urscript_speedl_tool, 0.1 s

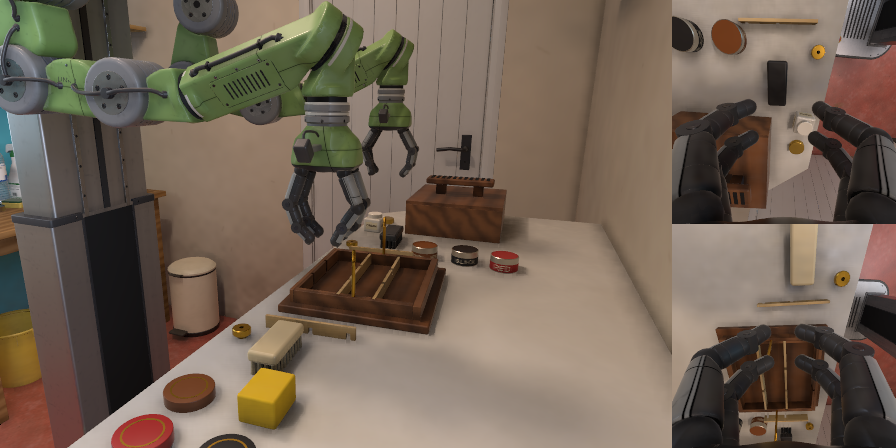R -13 184 635, -1 100 0, -95 0 32, 23, tips 19 -20 146, 18 19 145, -18 19 146, -18 -19 146. L 121 160 1071, 0 100 0, -95 0 32, 55, tips 18 36 147, 18 -36 146, -18 -36 146, -18 35 147. Base. Camera 333, 0 26 97, 100 0 0

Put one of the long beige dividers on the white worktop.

speedl(in_tool([-0.194, -0.069, -0.004, 0.00, 0.00, 0.00]), a=5) # right
rq_move(207) # right
set_thumb([0.000, -0.024, 0.017]) # right
set_index([0.000, 0.053, 0.014]) # right
set_middle([0.000, 0.046, 0.017]) # right
set_ring([0.000, -0.046, 0.017]) # right
speedl(in_tool([0.000, 0.000, 0.000, 0.00, 0.00, 0.00]), a=5) # left
rq_move(143) # left
set_thumb([0.000, 0.000, 0.000]) # left
set_index([0.000, 0.000, 0.000]) # left
set_middle([0.000, 0.000, 0.000]) # left
set_ring([0.000, 0.000, 0.000]) # left
set_base([0.000, 0.000, 0.00])
